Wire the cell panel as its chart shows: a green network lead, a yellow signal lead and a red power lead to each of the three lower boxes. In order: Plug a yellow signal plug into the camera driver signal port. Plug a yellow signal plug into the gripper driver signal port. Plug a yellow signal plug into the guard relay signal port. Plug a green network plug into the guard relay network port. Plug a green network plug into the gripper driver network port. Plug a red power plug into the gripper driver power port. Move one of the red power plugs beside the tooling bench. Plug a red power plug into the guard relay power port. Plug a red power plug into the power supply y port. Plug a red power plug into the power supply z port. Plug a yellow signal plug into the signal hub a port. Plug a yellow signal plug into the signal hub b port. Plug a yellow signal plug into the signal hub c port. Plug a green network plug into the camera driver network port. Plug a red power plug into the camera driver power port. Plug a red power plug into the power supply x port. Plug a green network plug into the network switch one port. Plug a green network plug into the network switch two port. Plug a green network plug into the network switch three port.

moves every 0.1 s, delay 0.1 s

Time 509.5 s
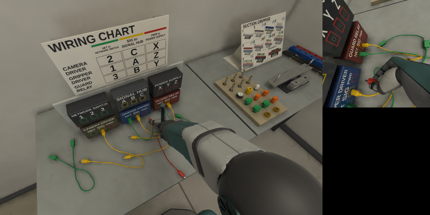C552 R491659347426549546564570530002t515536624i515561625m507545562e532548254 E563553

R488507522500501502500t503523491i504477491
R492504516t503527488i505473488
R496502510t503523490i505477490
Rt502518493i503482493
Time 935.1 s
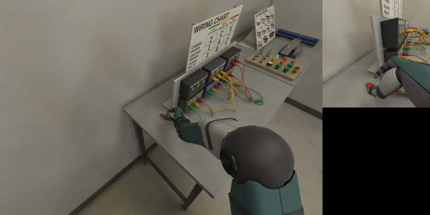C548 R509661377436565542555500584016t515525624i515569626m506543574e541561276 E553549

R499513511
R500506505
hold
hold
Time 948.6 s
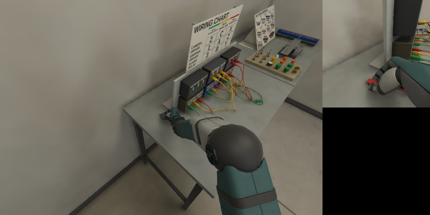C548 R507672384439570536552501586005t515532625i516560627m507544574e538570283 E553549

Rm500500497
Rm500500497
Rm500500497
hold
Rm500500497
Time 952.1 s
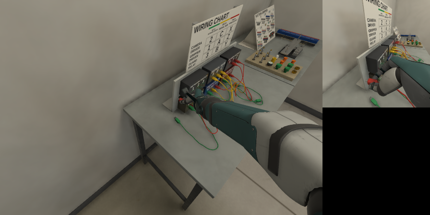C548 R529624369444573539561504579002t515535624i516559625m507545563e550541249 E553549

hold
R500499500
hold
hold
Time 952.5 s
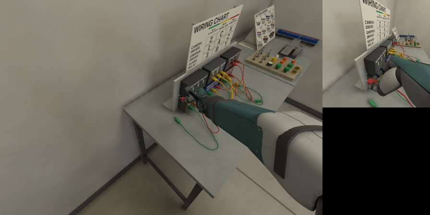C548 R531623369445573540562504578002t515535624i516559625m507545563e551540249 E553549

B500500498
B500500488
B500500472
R502500500 B500500456
B500500443
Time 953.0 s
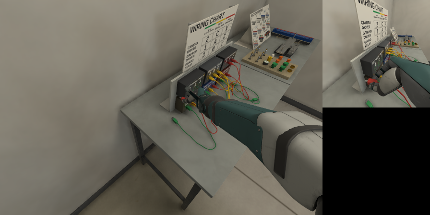C548 R531623369445573540562504578002t515535624i516559625m507545563e551540249 E553549

R501500500t507536482m500500499 B500500434
R501500500 B500500428
B500500427
B500500430
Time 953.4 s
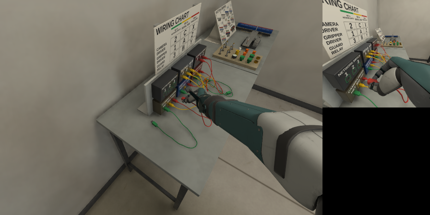C548 R531623369445573540562504578002t516535624i516559625m507545563e551540249 E553549

B500500437
R500499499500500500500 B500500447
B500500460
R500500500 B500500476
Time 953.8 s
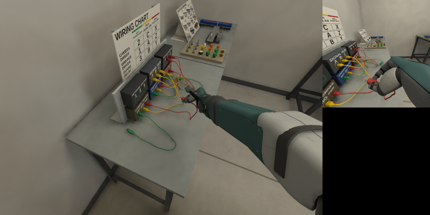C548 R531623369445573540562504578002t516535624i516559625m507545563e551540248 E553549

R499500500 B503500492
B512500500
R500500500 B527500502
B543500500
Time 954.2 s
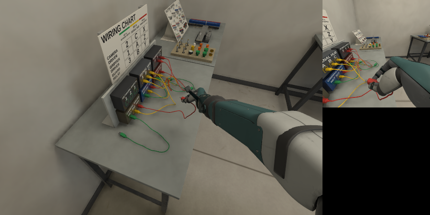C548 R531623369445573540562504578002t516535624i516559625m507545563e551540249 E553549

B553500500
B557500500
B554500500
B547500500
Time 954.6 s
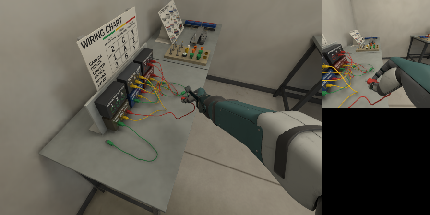C548 R531623369445573540562504578002t516535624i516559625m507545563e551540248 E553549

B534500500
B518500500
B507500504
B506500514
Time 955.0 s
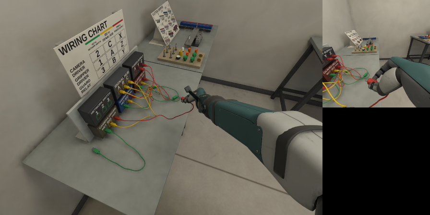C548 R530623369444573540562505578002t516535624i516559625m507545563e550540248 E553549

B512500528
R501501501 B519501541
B525501553
R499500500500500500500 B530502562
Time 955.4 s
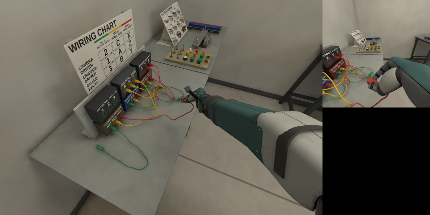C548 R530623369444573540562504578002t516535624i516559625m507545563e550540249 E553549

B533502570
R500500501 B536502575
R499500500 B537503578
B538503580
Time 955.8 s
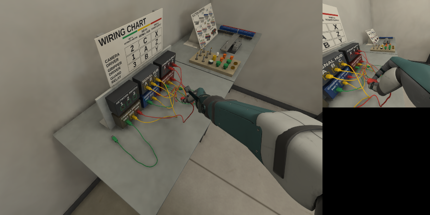C548 R530623369444573540562504578002t516535624i516559625m507545563e551540249 E553549

B537503577
B535502571
B532502566
B528502558
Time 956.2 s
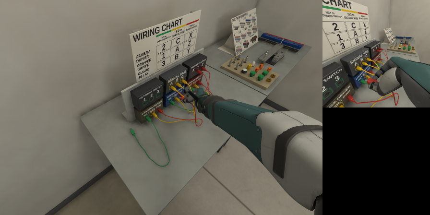C548 R530623369444573540562504578002t516535624i516559625m507545563e550540249 E553549

B523501548
R500499500 B517501535
R501499499 B511501523
hold
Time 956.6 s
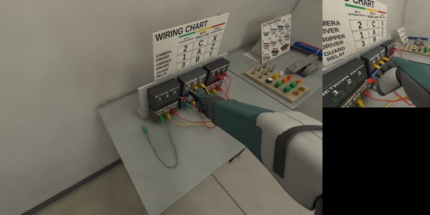C548 R530623369444573540562504578002t516535624i516559625m507545563e550540248 E553549

R501500499
hold
hold
hold
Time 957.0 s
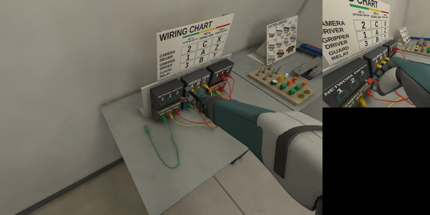C548 R531623369445573540562504578002t516535624i516559625m507545563e551540249 E553549

R505499501500501500500 B500500500
R510497503499502500500
R517496507499503500500i507464479
R522495509499504500500
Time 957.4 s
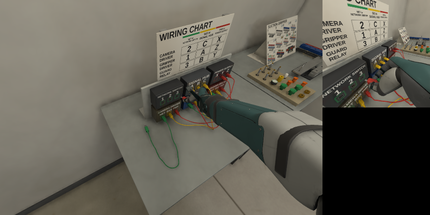C548 R533623369445573540563505577002t516535624i516559625m507545563e551540249 E553549

R528496510498506501500
R531497511498506501500
R532499513498506501500
R532498514499506501500
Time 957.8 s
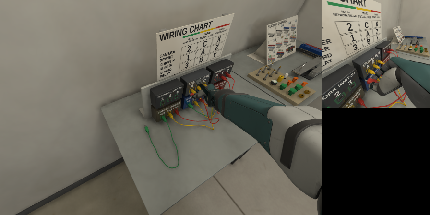C548 R543621374447574542569507572002t516535624i516558625m507545563e553541251 E553549

R532498514499506501500
R532498514499506501500
R531499515499506501500
R530501516499506501500
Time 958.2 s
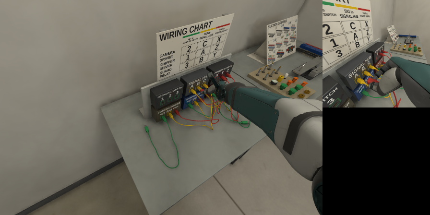C548 R556620380450574545574509566002t517535624i516558625m507545563e556544255 E553549

R530502518499506501500
R530503520499505501500
R530504521499505501500
R529504521499505502500
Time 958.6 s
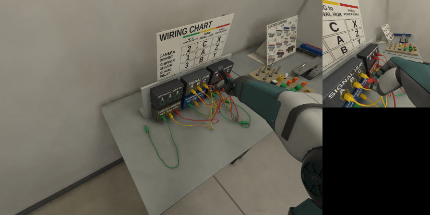C548 R568621388453574548579512560002t517535624i516558625m507545563e560548262 E553549

R529504520499505502500
R527506520500505501500
R524509522502504500500
R521512524503503499500t504536482
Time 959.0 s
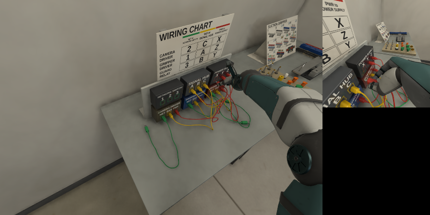C548 R579623397454574550583515554002t517535624i516558625m507545563e564555270 E553549

R517515525505502499500
R512517525505501499500
R508517523504501499500
R504515520503500500500
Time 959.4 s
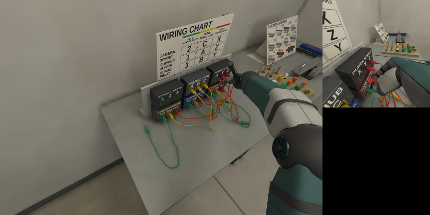C548 R586629407456571555584511552002t516535624i516558625m507545563e568565279 E553549

R502511515
R501507510
hold
R500501501
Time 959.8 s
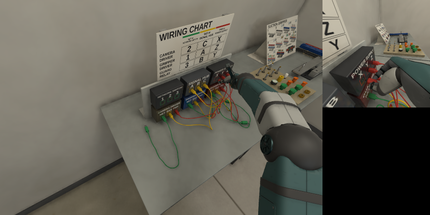C548 R587634414457570556585510552002t516535624i516558625m507545563e569572284 E553549

hold
hold
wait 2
R500500500499500501500
R500500501498500501500
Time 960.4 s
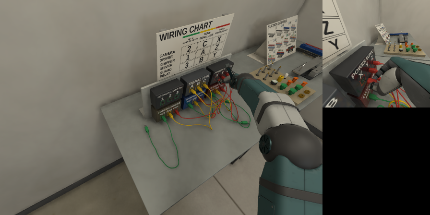C548 R587634415457570557585510552002t516535624i516558625m507545563e569573284 E553549

R499501502497500501500
R499501502496500501500
R499501503496500500500
R499501502497499500500
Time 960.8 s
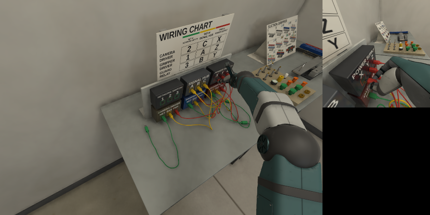C548 R586635415456572554585514552002t516535624i516558625m507545563e569575286 E553549

R499500502
R499500501499500500500
R500500501
hold
